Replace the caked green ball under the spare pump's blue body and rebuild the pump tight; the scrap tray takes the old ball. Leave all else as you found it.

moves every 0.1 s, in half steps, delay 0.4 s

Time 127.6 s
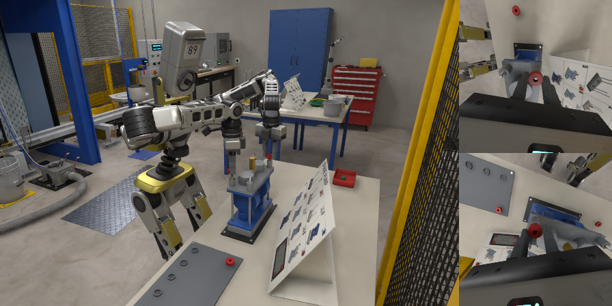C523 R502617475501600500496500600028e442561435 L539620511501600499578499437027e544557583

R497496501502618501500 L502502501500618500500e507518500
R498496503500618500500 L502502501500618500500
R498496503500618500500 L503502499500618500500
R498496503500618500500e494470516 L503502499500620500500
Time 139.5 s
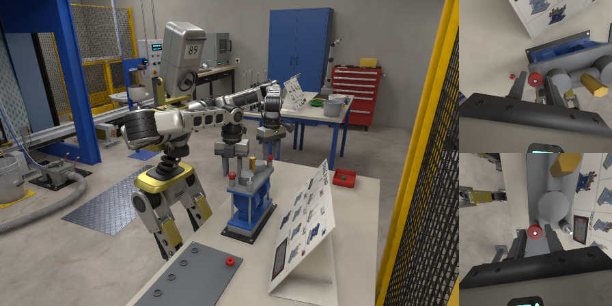C523 R501620475501600500599499486037e442562434 L539621511500600500423500436036e548567583

R500500500500386500500 L500500500500384500500
R500502500500392500500e502514497 L498502499500388500500
R499500502500414500500 L498500499500410500500
R499498502500440500500 L500498500500438500500
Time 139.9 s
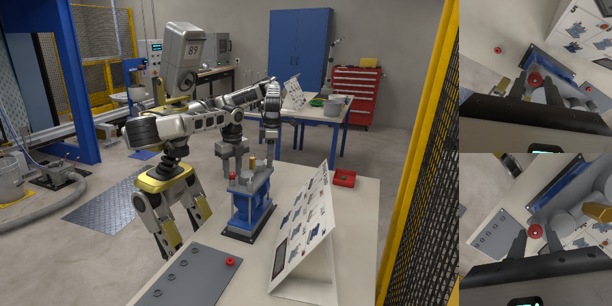C523 R501620475500600500570500572037e442567433 L540620511500600500509500400036e546562583

R499500502500468500500 L500500500500468500500
L500500500
hold
hold
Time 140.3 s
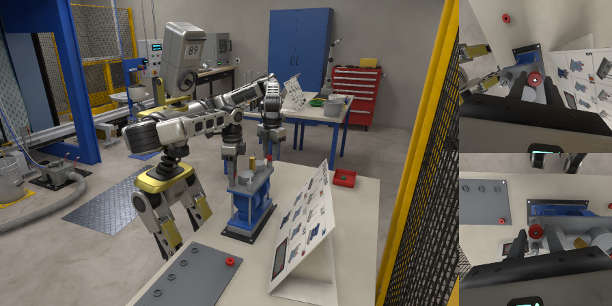C523 R501620475501600500517500599037e443569432 L539620511500600500565500424036e545560583

R500500500499520502482 L500500500500522500483e500498500
R500500500499546502500 L502500501500546500500
R501500498500576500500 L503500499500578500500
R500500500500598500500e495484504 L503500499500602500500
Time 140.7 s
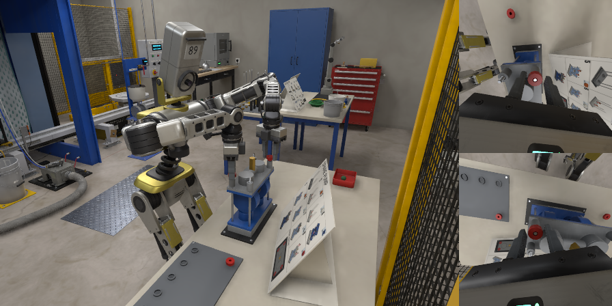C523 R501621475500600500508500600037e443570432 L539620511500600500572500430036e545559583

R500500500500610500500 L503500499500614500500
R500500500500612500500 L503500499500616500490
R501500498500612500500e496480507 L501500498500618500500e507516500
R501500498500614500500 L501500498500618500500
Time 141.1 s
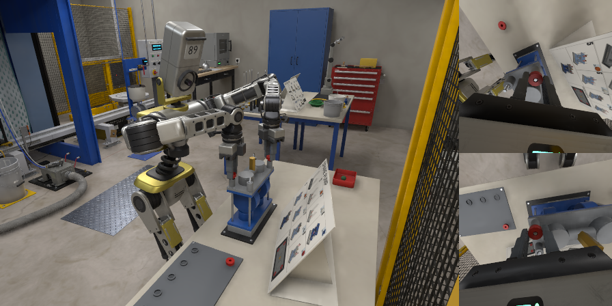C523 R501621475500600500547500588028e443569432 L539620511500600500537500407027e545560583

R501498498500614500500 L501500498500616500500
R501498498500612500500e497478508 L501500498500616500500
R501498498500612500500 L501500498500618500500
R501498498500614500500 L501500498500618500500
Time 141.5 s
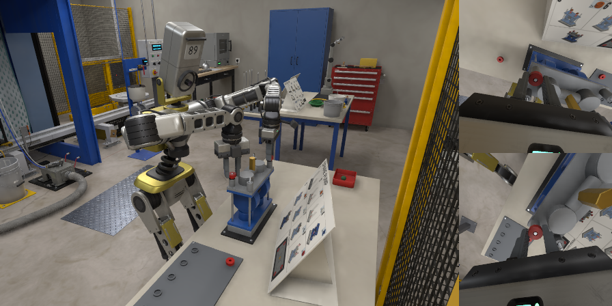C523 R501621475500600500597500525028e442565433 L539620512500600500454500411027e547564583

R501498498500614500500 L499500497500618500500e502512497
R501498498500612500500e497474512 L499500497500616500500
R501498498500612500500 L499500497500616500500
R501498498500612500500 L499500497500618500500
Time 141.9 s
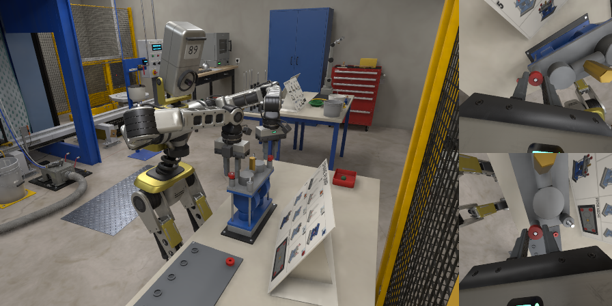C523 R501621475500600500583500445028e441560435 L539620512500600500403500477027e548568583

R501498498500614500500e497474515 L499502497500618500500
R501498498500614500500 L499502497500618500500
R501498498500612500500 L499502497502618501500
R501498498500612500500 L499500497502616501500
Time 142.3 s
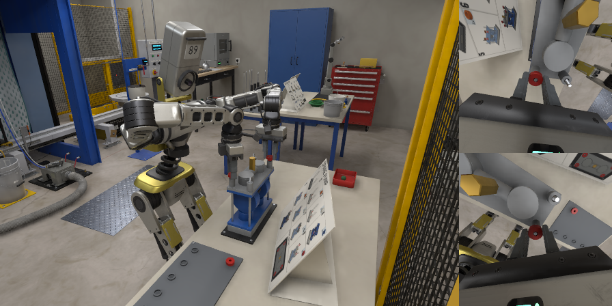C523 R501621475500600500515500401028e441556437 L539621512500600500419500559027e549571583

R501500498500612500500e497470519 L498500499500616500500e501506498
R499500497500612500500 L498500499500618500500
R499500497500614500500 L498500499500618500500
R499500497500610500500 L498500499500612500500
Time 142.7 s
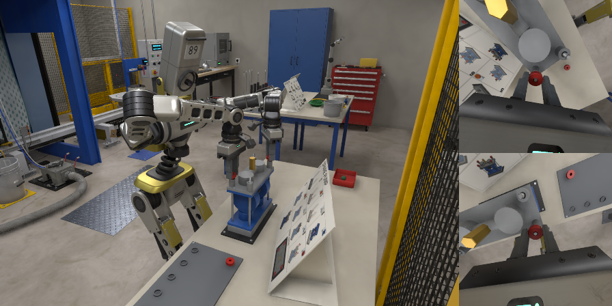C523 R501621475500600500437500423028e440551440 L539621512500600500492500600027e550574582

R499500497500588500500e499474523 L500500500500590500500
R499498497500560500500 L500500500500562500500
R501498498500532500500 L500500500500532500500
L500500500500512500500
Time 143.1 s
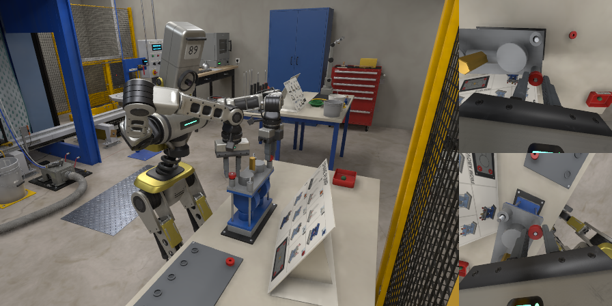C523 R501621475500600500400500505028e439544445 L539621511500600500577500564027e550577582

hold
hold
hold
hold
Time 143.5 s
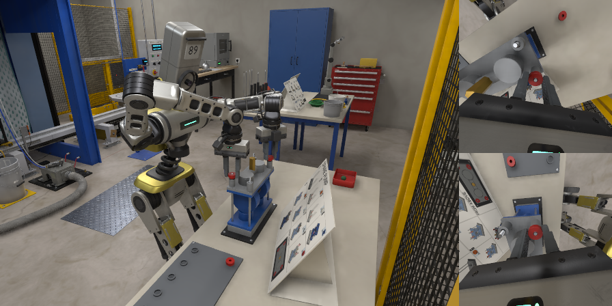C523 R501621475500600500406500533028e439541447 L539621511500600500592500539027e551578582

hold
L500502500
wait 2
R501498498500478500514 L500502500501478498514
R500500500500452500509 L500502500500452500510
R499500502499422502500 L500502500500422500500e498486503
R499502502499400502500 L502500501500400500500
R500500500500390500500 L500498500500388500500
R499500497500388500500 L498500499500384500500
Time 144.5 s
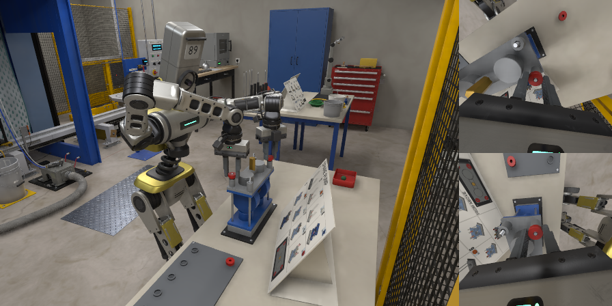C523 R502621475500600500403500523040e439542446 L539621511500600500588500548041e551578582

R498500499500388500500e499524483 L498498499500384500500
R500502500500388500500 L500500500500386500500
R500500500500386500500 L502500501500386500500
R500500500500386500500 L501500498500384500500e496482502
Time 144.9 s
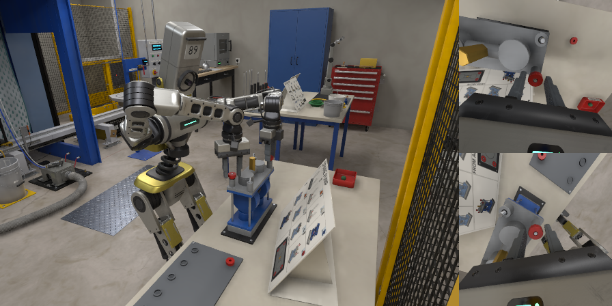C523 R501621475500600500408500461037e440547442 L539621511500600500542500591037e550576582

R500500500500388500500 L500500500500384500500
R501500503500388500500e504520491 L500500500500384500500
R502500501500388500500 L500500500500386500500
R500500500500388500500 L500500500500386500500
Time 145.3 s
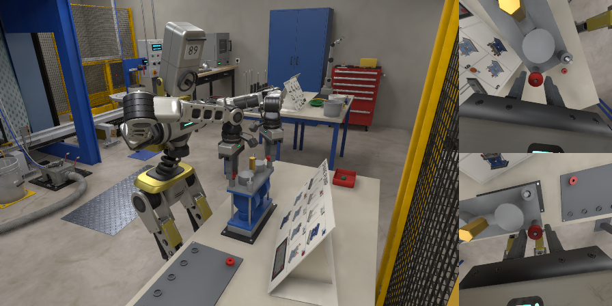C523 R501621475500600500467500406037e440553439 L539621511500600500460500592037e550574582

R498500499502388501500e502522489 L500500500500384500500
R500500500502386501500 L500500500500384500500
R500500500500386500500e502516494 L501500503500386500500e495480504
R500502500500388500500 L501500503500386500500
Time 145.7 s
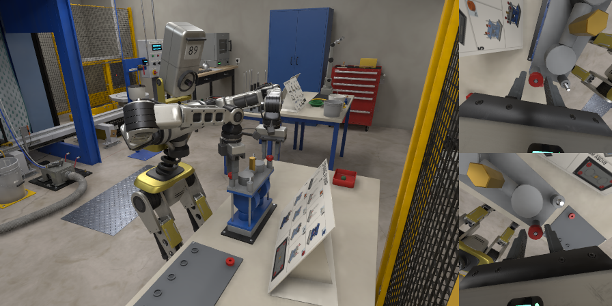C523 R501621475500600499548499412037e441558436 L539621511500600500404500530037e549571582

R500500500500388500500 L502498501500384500500
R500500500500388500500e503516495 L500500500500384500500
R500502500500388500500 L500500500500384500500
R499502502500386500500 L499500502500390500500
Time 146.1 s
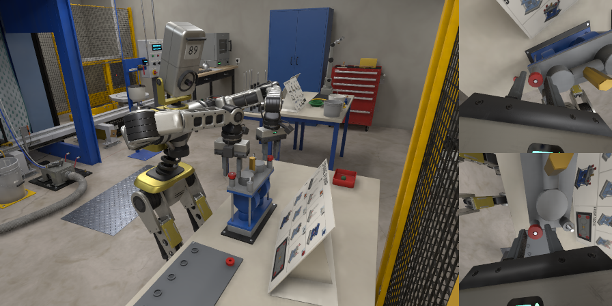C523 R501621475500600500597500477037e442562434 L539621511499600500415500448037e548568583

R502500501500386500500e505516496 L500500500500412500500
R500498500500392500500 L500502500501438498500
R500498500500414500500 L500500500500466500500
R500500500500438500500
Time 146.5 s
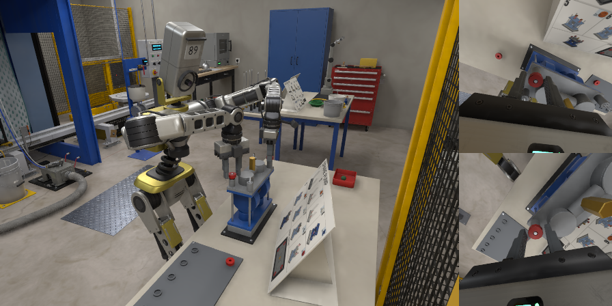C523 R501621475500600500583500556037e442566433 L539621512500600500484500401037e547564584

R500500500500468500500
R500500500500490500500
hold
hold
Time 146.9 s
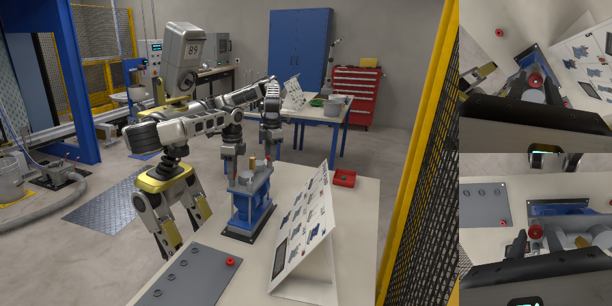C523 R501621475500600500521500598037e443570432 L539621512500600500532500405037e546562584

R500500500500522500483 L500500500500500500482
R500500500500548500500e498488503 L500500500500504500500
R500500500500580500500 L500500500500522500500
R500500500500604500500 L499500502500548500500e499500497
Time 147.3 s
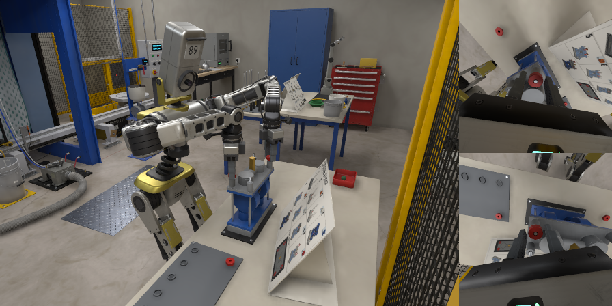C523 R501621475500600500507500600037e443570432 L539621512500600500533500406037e546562584

R498500499500616500500 L498500499501580498500
R498500499500618500500e496478507 L498500499501606498500
R499500497500618500490 L498500499500618500500
R499500497500618500500 L500500500502620501500
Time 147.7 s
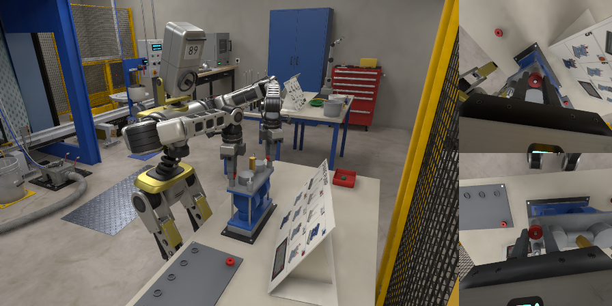C523 R501621475500600500539500592028e443569432 L539621512500600499527499404027e546563584

R499500497500618500500e497480508 L500498500500620500500
R499500497500618500500 L500498500500620500500
R499500497500618500500 L500498500500620500500
R499500497500618500500e496476509 L499498502500620500500e503510499
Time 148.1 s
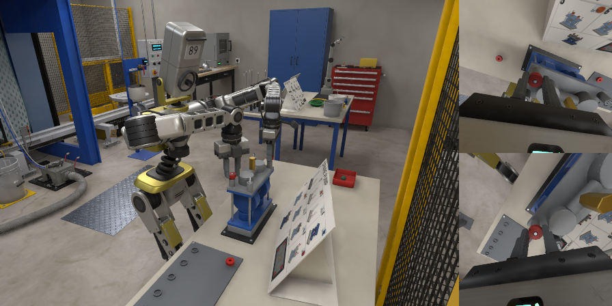C523 R501621475500600500595500530028e442565433 L539621511500600500457500409027e547565583

R499502497499618502500 L499498502500620500500
R498502499500620500500 L502498501500620500500
R498500499500620500500e495476511 L502498501500620500500
R498500499500618500500 L502498501500620500500
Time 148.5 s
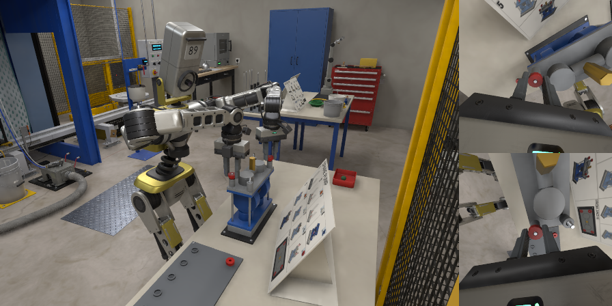C523 R501621475501600500585500447027e441561435 L539621511500600500403500476027e549569583

R498500499502618501500 L502498501500620500500
R500500500502618501500e499472516 L503500499500620500500e503508499
R500500500502618501500 L503500499500620500500
R498500499500614500500 L503500499500616500500
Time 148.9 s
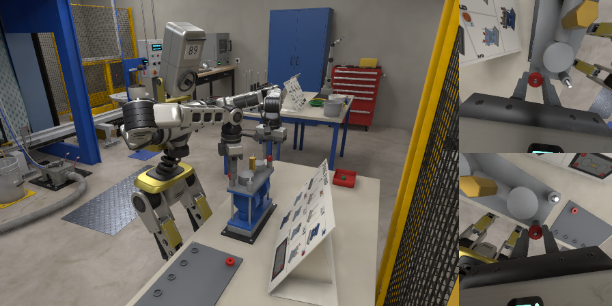C523 R501621475501600500513500401027e440556437 L539621511500600500420500560027e549572582

R498500499500592500500 L503498499498592499500
R500500500500564500500 L503498499498566499500
R500500500500534500500 L503498499500536500500
hold
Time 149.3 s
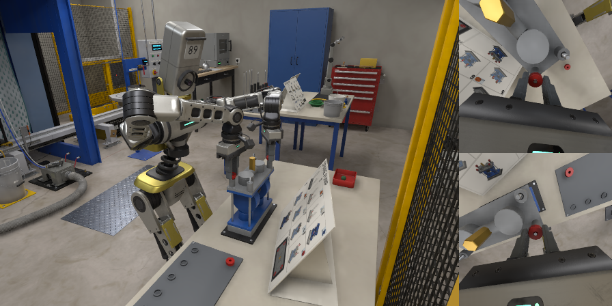C523 R501621475500600500432500426027e440550440 L539621512500600500496500600027e550575582

hold
R501500498500514500500 L501498498498514499500
R501500498500528500500e498488511 L501500498498530499500
R501500498500546500500 L501500498500548500500
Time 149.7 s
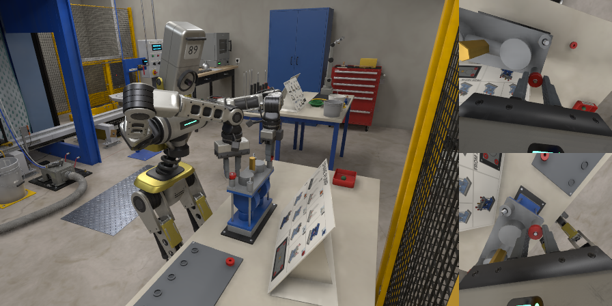C523 R501621475500600500405500467027e440547442 L539621512500600500545500589028e550577582

R500500500500560500500 L498500499500558500500
R501500498500554500500 L498500499500552500500e500498500
R501500498500540500500 L500500500500538500500
R501500498500522500500 L501500498500522500500
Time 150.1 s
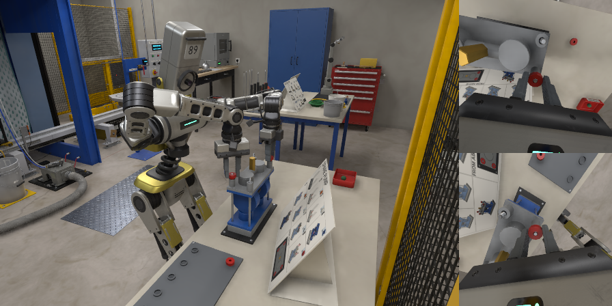C523 R501621475500600500403500477027e440546443 L539621512500600500554500584028e550577582

hold
R502500501
hold
R502500501500502500517 L498500499500502500518
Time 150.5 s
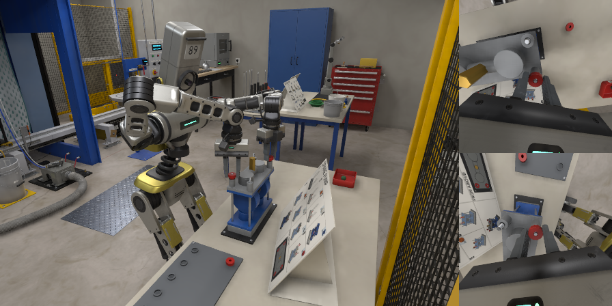C523 R501621474500600500401500513028e439543445 L539621512500600500580500560027e550577582

hold
L500500500
hold
R500498500 L500498500
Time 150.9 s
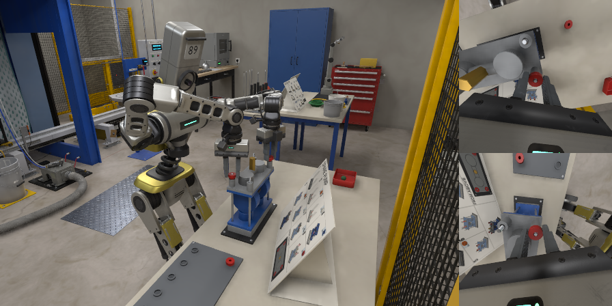C523 R501621474500600500401500514028e439543446 L539621512500600500581500559030e550577582

R500488500 L500486500
R498474499500496500500 L499472502500496500500
R498468492500478500500 L498466511500476500500
R498470477500454500500 L498468525500452500500
R497480443500424500500 L499478559500424500500
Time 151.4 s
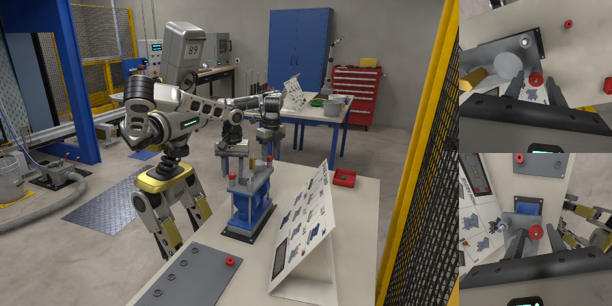C523 R502621475500600500401500515045e440543446 L539621511500600500581500558045e550577582

R494492407500402500500 L499492595500402500500
R493510385500392500500e466582436 L501514614500394500500e493502618
R495526377500392500500e473606436 L504534620500394500500e486514625
R495564377500394500500e477600448 L502568616502394501500e476534626
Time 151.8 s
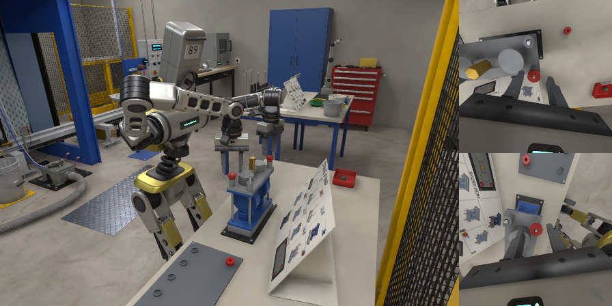C523 R501615472500600500400500498045e437543444 L539615514500600500570500572045e550574584

R494600386500394500500e481594463 L499602610501394503500e469548619
R493618416497392501500e489584473 L495622580501392503500
R494622451498390499500e492570483 L493626546502390501500
R498624477498388499500e501552491 L496628517500390500500
